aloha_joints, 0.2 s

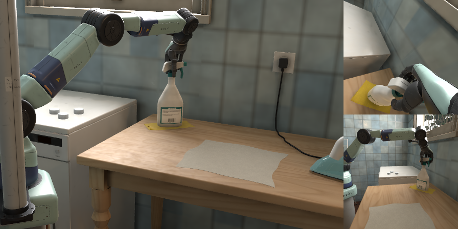R joints 73 52 10 36 24 74 -62, 376 -634 224, 0 0 -100, 99 -14 0, 62, tips 15 8 124, 21 85 125, 4 85 125, -12 84 121, -28 87 110. Camera -1139 32 489, 88 -39 -26, -40 -92 4
[1.266, 0.906, 0.182, 0.629, 0.418, 1.289, -1.090, 0.64, 0.015, 0.008, 0.124, 0.021, 0.085, 0.125, 0.004, 0.085, 0.125, -0.012, 0.084, 0.121, -0.028, 0.087, 0.110]

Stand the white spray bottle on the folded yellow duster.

[1.266, 0.903, 0.183, 0.624, 0.419, 1.293, -1.089, 0.64, 0.015, 0.008, 0.124, 0.021, 0.084, 0.125, 0.004, 0.084, 0.125, -0.012, 0.085, 0.121, -0.028, 0.086, 0.110]
